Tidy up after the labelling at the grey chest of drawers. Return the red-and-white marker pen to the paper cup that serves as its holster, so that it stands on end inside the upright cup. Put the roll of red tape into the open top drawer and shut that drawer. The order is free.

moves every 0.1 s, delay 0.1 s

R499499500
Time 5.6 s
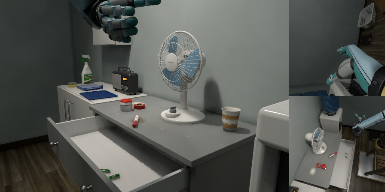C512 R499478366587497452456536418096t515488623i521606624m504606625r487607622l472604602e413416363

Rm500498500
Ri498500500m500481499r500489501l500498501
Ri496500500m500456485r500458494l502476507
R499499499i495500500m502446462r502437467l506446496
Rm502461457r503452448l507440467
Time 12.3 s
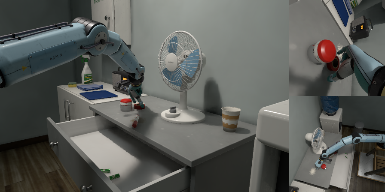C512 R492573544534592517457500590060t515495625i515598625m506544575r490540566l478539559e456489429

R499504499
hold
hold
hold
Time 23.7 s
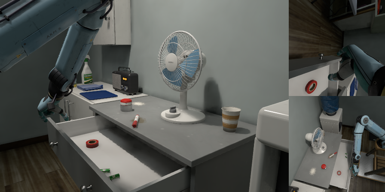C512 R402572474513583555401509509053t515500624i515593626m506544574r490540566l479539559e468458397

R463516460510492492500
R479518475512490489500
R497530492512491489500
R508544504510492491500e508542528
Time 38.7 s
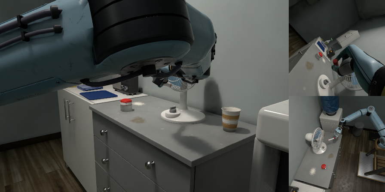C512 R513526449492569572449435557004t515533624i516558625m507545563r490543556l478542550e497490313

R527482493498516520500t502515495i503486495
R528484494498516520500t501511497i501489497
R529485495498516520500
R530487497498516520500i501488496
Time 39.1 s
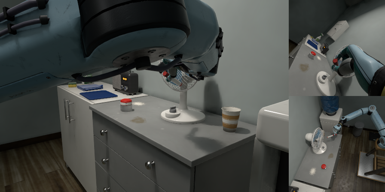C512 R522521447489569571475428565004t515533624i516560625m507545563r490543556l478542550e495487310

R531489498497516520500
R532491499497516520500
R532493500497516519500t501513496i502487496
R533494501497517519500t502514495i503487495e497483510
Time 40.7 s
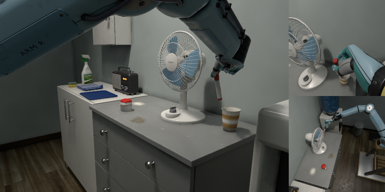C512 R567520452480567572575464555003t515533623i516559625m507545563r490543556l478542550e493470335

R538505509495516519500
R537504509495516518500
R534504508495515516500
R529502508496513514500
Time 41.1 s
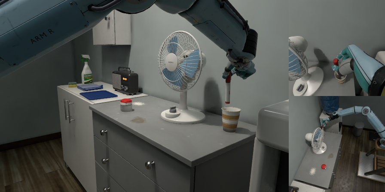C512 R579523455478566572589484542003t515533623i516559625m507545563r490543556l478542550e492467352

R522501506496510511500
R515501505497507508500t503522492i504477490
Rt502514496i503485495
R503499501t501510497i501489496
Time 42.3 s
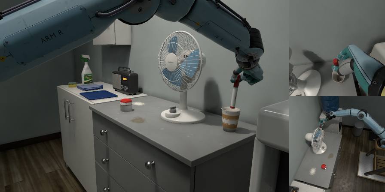C512 R587529457478567571596500529004t515533624i516559625m507545563r490543556l478542550e492471366

R498543502
R498537502
R498532502
R498523502
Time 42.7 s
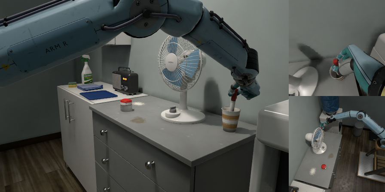C512 R587543458478567571596500530004t515533624i516559625m507545563r490543556l478542550e496478364

R498518501
R499510501
hold
R499501500
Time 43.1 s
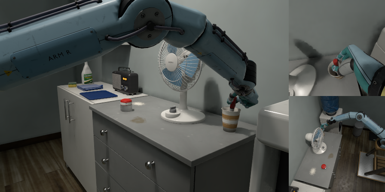C512 R586549459478566571596500530004t515533624i516559625m507545563r490543556l478542550e497482363

hold
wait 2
Rt501506498i501494498
Rt499500500i500500501
Rt500499500i500501500
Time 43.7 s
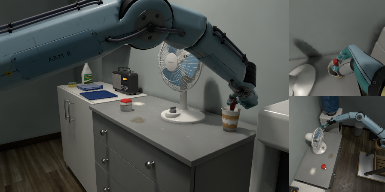C512 R586550459478566571596500529005t516532624i516559625m507545563r490543556l478542550e498482363

hold
Rt500499500i500500499
R499498500t500499500i500501500
Rt500495500i499506500m500500501
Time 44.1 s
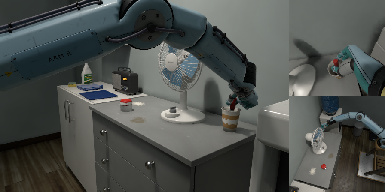C512 R586550459478567571596500529007t515530624i516561625m507545563r490543556l478542550e498482363

Rt500494500i499507500m500501504r500499502l500499501
Rt500496500m500499506r500498506l501498505
Rm500497506r500499505l501497505
Rm499499506r500497504l501499505
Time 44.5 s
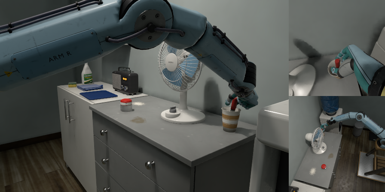C512 R586550459478566571596500529016t515525624i515568625m507544568r490541560l479540554e498482363

Rm499500505r500498503l500500504
Rm500500502r500499503
Rm500500502l500500502
Rr500500502
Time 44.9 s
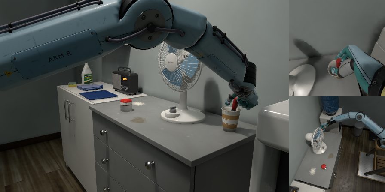C512 R586550459478566571596500529016t515525624i515568625m506543573r490539564l478539558e498482363

Rr500501502
hold
hold
R499487498t500496501i500504500
R499475496t500493501i500508500
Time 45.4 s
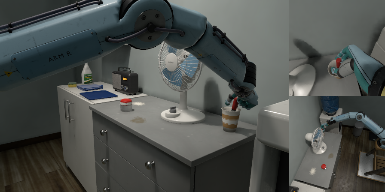C512 R586550459478566571596500529016t515525624i515568625m506543574r490540566l479539559e498482363

R495461491t500490500i500510500
R489455485t500489500i500510500
R479453476t500489500i500510500
R470455469t500489500i500511500
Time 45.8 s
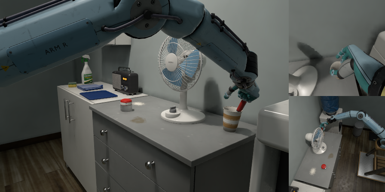C512 R586541456478566571596500529031t515515624i515579626m506543574r490540566l479539559e495475362

R466461467t500489500i500511500
R467467469500500500500t500489500i500511500
R474475476t500490500i500509500
R481481482
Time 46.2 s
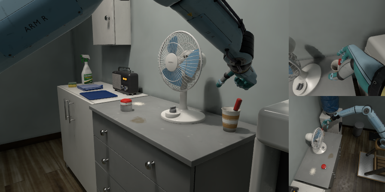C512 R577528447479566572596500529053t515500625i515594626m506543574r490540566l479539559e488460351

R488488490
hold
hold
hold
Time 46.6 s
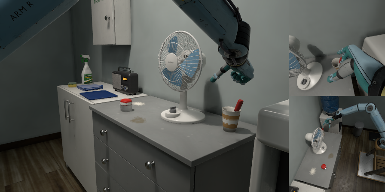C512 R572524442479566572596500529062t515494625i515599626m506543574r490540566l479539559e484455346

hold
hold
hold
hold
hold
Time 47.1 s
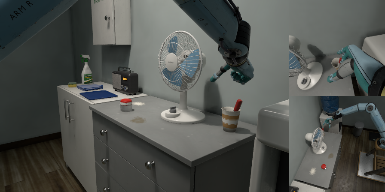C512 R572524442478566572596500529062t515494625i515599626m506543574r490540566l479539559e484455346

hold
hold
hold
hold
hold
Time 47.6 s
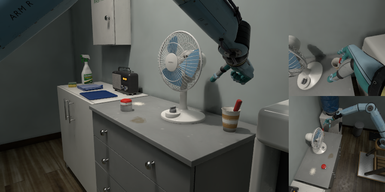C512 R572524442478566572596500529062t515494625i515599626m506543574r490540566l479539559e484455346

hold
hold
hold
hold
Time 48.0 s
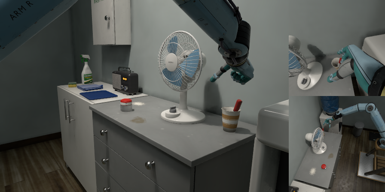C512 R572524442478566572596500529062t515494625i515599626m506543574r490540566l479539559e484455346

done
